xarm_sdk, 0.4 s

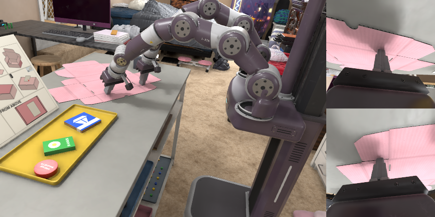R 570 -87 818, 23 -12 -97, 48 88 1, 0. L 672 90 820, 44 -26 -86, 51 86 0, 0. Base. Camera 200 980 1283, 20 -86 -47, -96 -27 10
right.set_servo_cartesian([569.7, -87.0, 818.1, 179.7, 14.8, 151.1])
right.set_gripper_position(0)
left.set_servo_cartesian([671.6, 89.6, 820.4, 179.8, 30.9, 149.2])
left.set_gripper_position(0)
base.move(0.0, 0.0, 0.0)

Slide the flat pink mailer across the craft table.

right.set_servo_cartesian([548.9, -93.5, 811.3, 180.1, 13.1, 150.7])
left.set_servo_cartesian([654.1, 81.3, 817.5, 179.8, 27.6, 148.8])
base.move(0.1, 0.1, 0.0)
